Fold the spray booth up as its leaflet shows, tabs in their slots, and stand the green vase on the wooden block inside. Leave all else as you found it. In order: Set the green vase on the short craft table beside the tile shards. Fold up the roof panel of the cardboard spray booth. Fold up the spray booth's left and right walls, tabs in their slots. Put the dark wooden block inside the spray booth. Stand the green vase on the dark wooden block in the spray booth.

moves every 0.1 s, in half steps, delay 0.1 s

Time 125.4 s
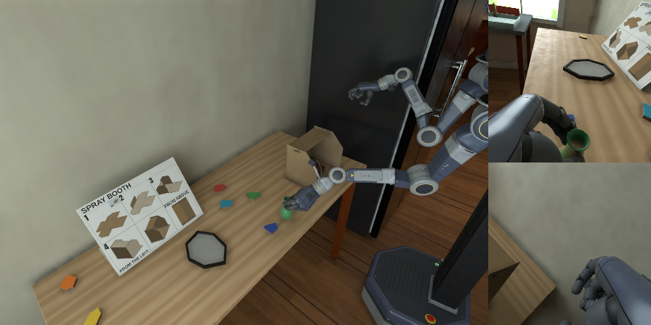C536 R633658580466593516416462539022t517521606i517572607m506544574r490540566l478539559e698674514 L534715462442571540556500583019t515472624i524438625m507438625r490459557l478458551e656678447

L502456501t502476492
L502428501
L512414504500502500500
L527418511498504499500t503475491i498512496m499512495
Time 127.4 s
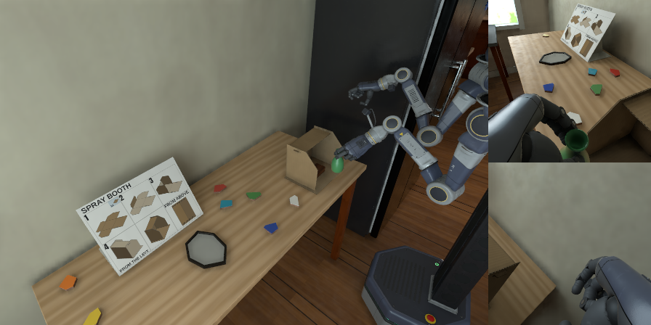C536 R633658580466593516416462539022t517521606i517572607m506544574r490540566l478539559e697674514 L597681503464580547579500561018t515471624i524438625m507438625r490457556l478458551e674683439

L520522562498506499500
L493538556t502477492m499511495
L472552554
L456560552
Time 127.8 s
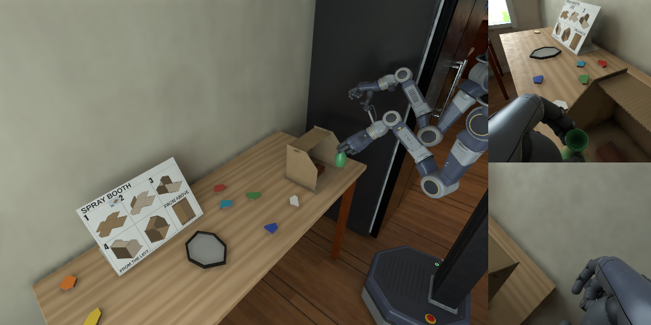C536 R633658580466593516416462539022t517521606i517572607m506544574r490540566l478539559e698674514 L602686517466581547581500558018t515471624i524438625m507438625r490457556l478458551e672682445

L448554548
L449542544
L452530541e483482543
L453520539
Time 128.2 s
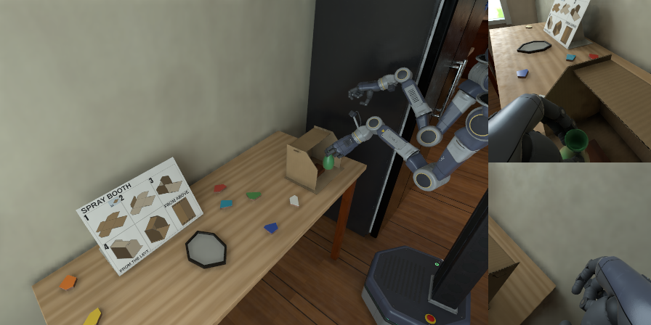C536 R633658580466593516416462539022t517521606i517572607m506544574r490540566l478539559e698674514 L591698528466581547581500558018t515471624i524439625m506438625r490457556l478458551e668679453

L460512534
L466510527
L479506517
L492500507
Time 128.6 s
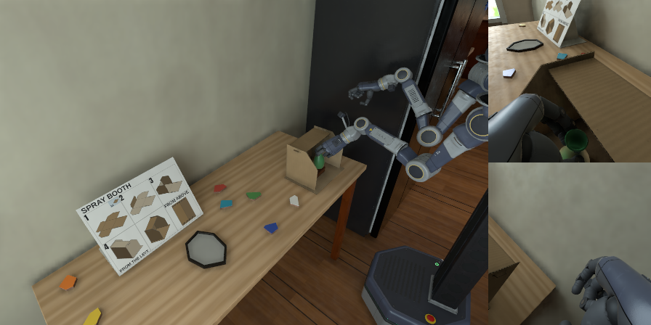C536 R633658580466593516416462539022t517521606i517572607m506544574r490540566l478539559e698674514 L582703537466581547582500558018t515471624i524438625m506438625r490457556l478458551e663675462

hold
hold
hold
hold
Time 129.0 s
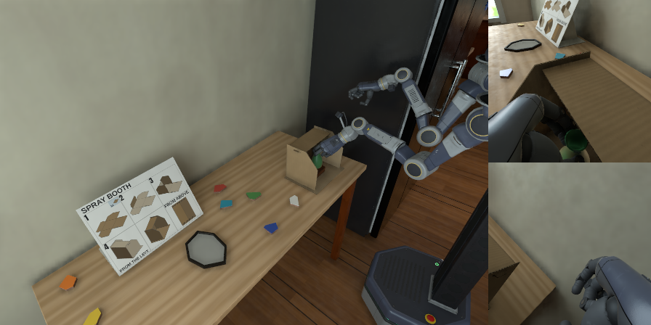C536 R633658580466593516416462539022t517521606i517572607m506544574r490540566l478539559e698674514 L581703538466581548582500558018t515471624i524438625m506438625r490457556l478458551e663674463

L501506496
L502514494
L502514494
L502512497
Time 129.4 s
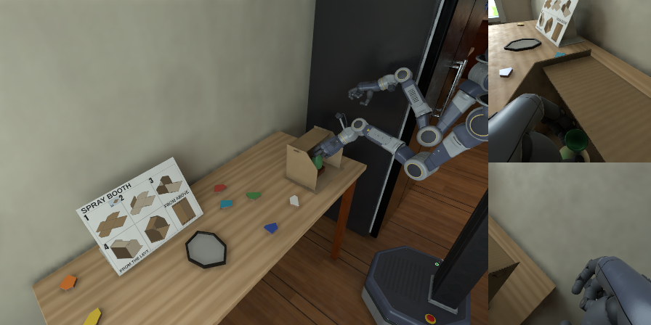C536 R633658580466593516416462539022t517521606i517572607m506544574r490540566l478539559e698674514 L581705537466581548582500558018t515471624i524438625m506438625r490457556l478458551e663674462

L501510498
L501508498
hold
hold
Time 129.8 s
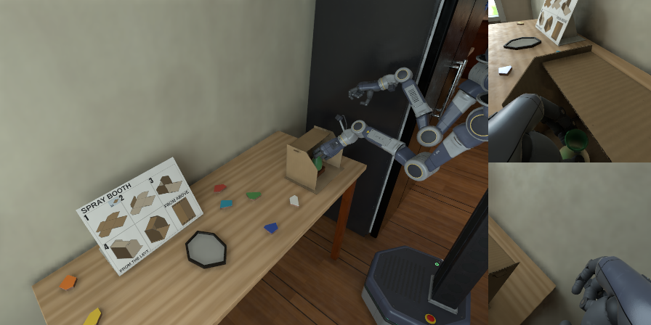C536 R633658580466593516416462539022t517521606i517572607m506544574r490540566l478539559e698674514 L581706537466581548582500558018t515471624i524439625m506438625r490457556l478458551e663674462

hold
L501498498500500500500i498513495
hold
hold
L501500498
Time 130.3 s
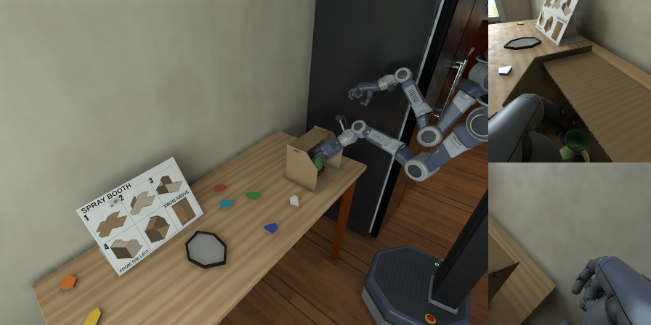C536 R633658580466593516416462539022t517521606i517572607m506544574r490540566l478539559e698674514 L581706537466581548582500558018t515471624i524439625m506438625r490457556l478458551e663674462

L502498497
hold
hold
hold
hold
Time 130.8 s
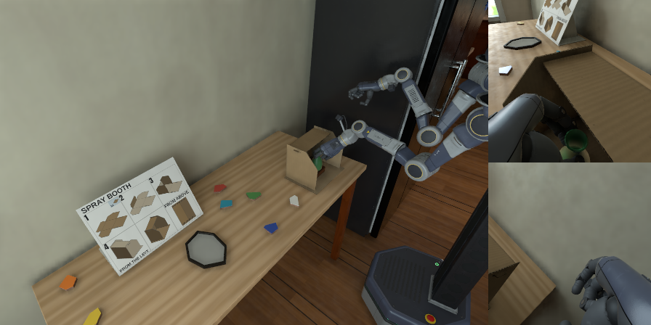C536 R633658580466593516416462539022t517521606i517572607m506544574r490540566l478539559e698674514 L581706537466581548582500558018t515471624i524439625m506438625r490457556l478458551e663675462

Lt501489497i499506498m500505498
Lt500501500i500499500m500499500
Lt500502500i500498500m500498500
Lt500502500i500497500m500497500
Lt500503500i500497500m500496500
Lt500508500i500491500m500491500r500501502l500501501
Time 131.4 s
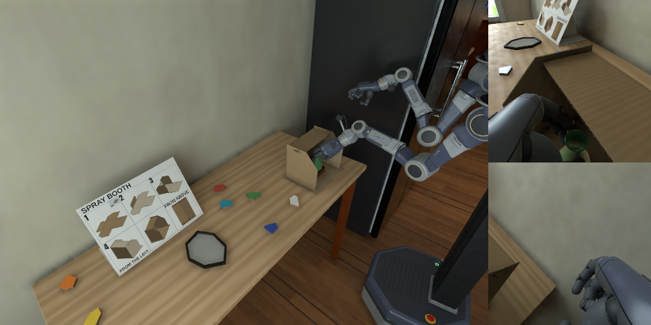C536 R633658580466593516416462539022t517521606i517572607m506544574r490540566l478539559e698674514 L581706537466581548582500558023t515474624i525436625m506436625r490457556l478458551e663675462

Lt500513500i500485500m500486500r500501504l501503503
Lt500509500i499487500r500503505l500502505
Lr500501506l500501503
Ll500500502
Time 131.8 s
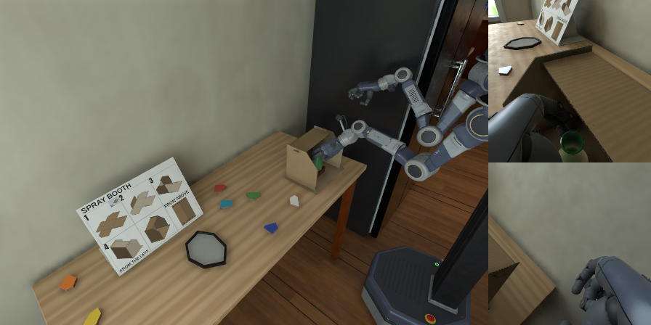C536 R633658580466593516416462539022t517521606i517572607m506544574r490540566l478539559e698674514 L581706537466581548582500558047t515485624i524423625m506423625r490459560l479461554e663675462

Lr500499503l501500502
Lr500500502
L506498492t500502500i500498500m500498500r500500502l500500502
L516496480t500501500i500499500m500499500l500500502
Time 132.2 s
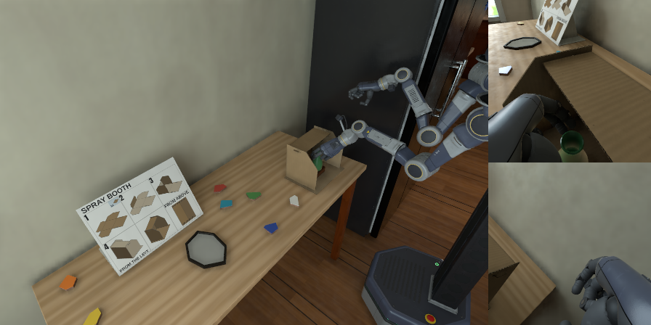C536 R633658580466593516416462539022t517521606i517572607m506544574r490540566l478539559e698674514 L581706537466581548582500558050t515486624i524421625m506421625r491459564l479461557e663675462

L526488467t500505500i500496500m500495500
L534476458t500501500i500499500m500499500
L542464451t501504500i500496500m500496500l500500501
L551458449
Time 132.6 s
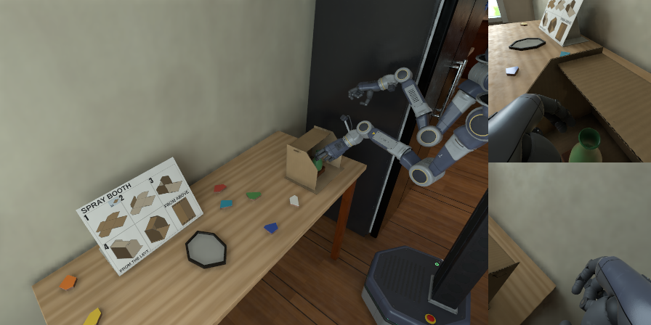C536 R633658580466593516416462539022t517521606i517572607m506544574r490540566l478539559e698674514 L586704531466581548582500558057t514489624i524418625m506417625r490459566l479461559e667678456

L558452447
L563448443
L565446442t500501500
L563446438
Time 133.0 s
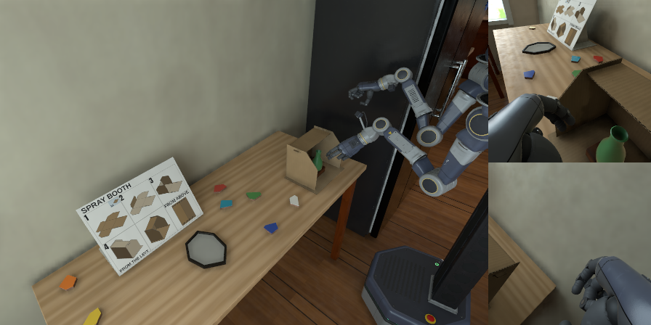C536 R633658580466593516416462539022t517521606i517572607m506544574r490540566l478539559e698674514 L598693519466581548582500558061t515491624i524415625m506415625r490459566l479461560e672682445

L555452444
L544464458
L527480476
L510492490
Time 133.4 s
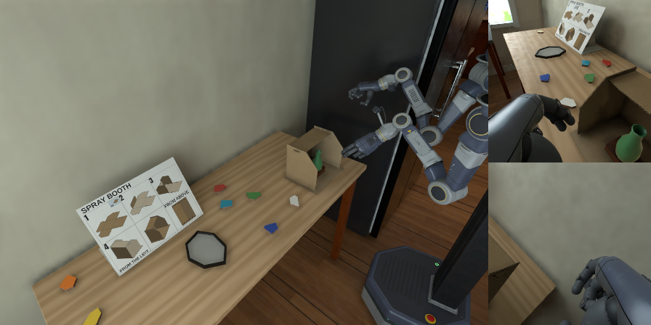C536 R633658580466593516416462539022t517521606i517572607m506544574r490540566l478539559e698674514 L610683508466581548582500558062t515492624i524415625m506415625r490459566l479461560e676683437

hold
hold
hold
hold
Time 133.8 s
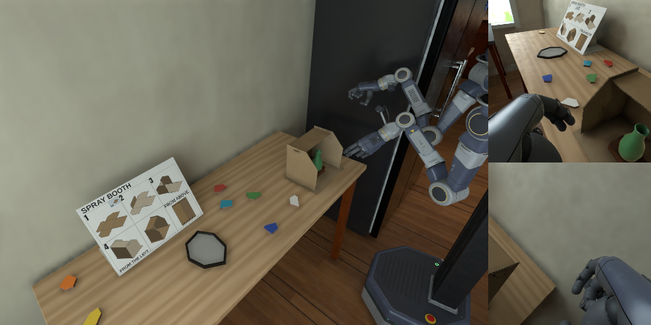C536 R633658580466593516416462539022t517521606i517572607m506544574r490540566l478539559e697674514 L611682507466581548582500558062t515492624i524415625m506415625r490459566l479461560e676683436

hold
hold
hold
hold
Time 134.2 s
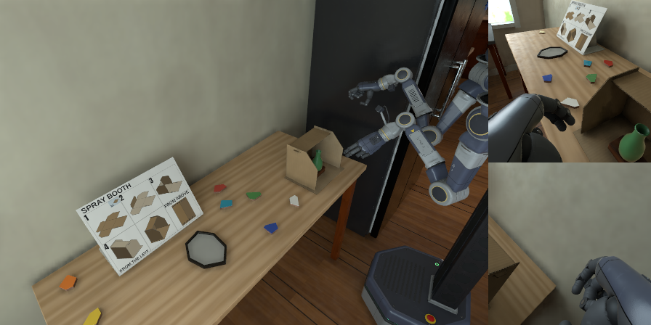C536 R633658580466593516416462539022t517521606i517572607m506544574r490540566l478539559e698674514 L611682506466581548582500558062t515492624i524415625m506415625r490459566l479461560e676683436

hold
hold
